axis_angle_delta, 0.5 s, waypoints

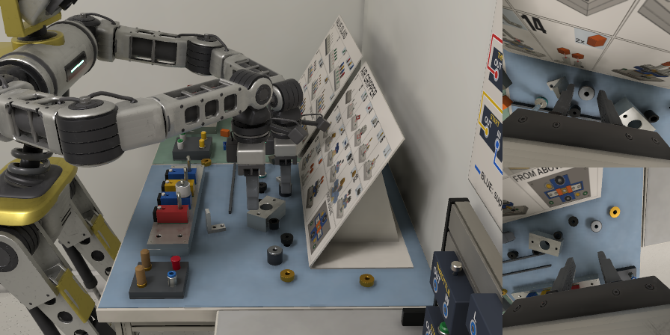R 491 -206 125, 0 1 -100, 6 -100 -1, 43. L 543 17 32, 0 1 -100, 6 -100 -1, 43. Base. Camera 583 -1149 676, -9 88 -46, 100 8 -3

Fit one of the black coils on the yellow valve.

right position: 4.3 -3.0 -4.7; rotation: -0.63 -0.78 0.07 0.4
left position: 0.0 -0.1 -0.8; rotation: -0.94 0.33 0.01 0.9; gripper: 4.3
base: 0.0 0.0 0.0
